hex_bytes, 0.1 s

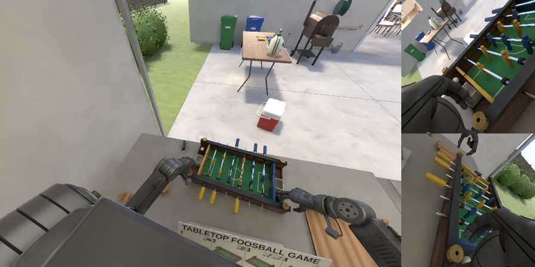R 370 618 150, 0 100 -1, -69 1 72, 40, tips 13 13 104, 20 66 105, 5 66 106, -8 34 56, -18 33 51. L -54 622 303, 1 100 0, -51 0 -86, 40, tips 12 -13 104, 20 -65 105, 5 -66 105, -8 -34 55, -18 -33 50. Base. Camera 747, 0 75 66, 100 0 0

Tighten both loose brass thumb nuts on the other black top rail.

8028038097FB7FF61A8178008008008008008008008008008008008008008008008058038267F97F6740815800800800800800800800800800800800800800800800800800800
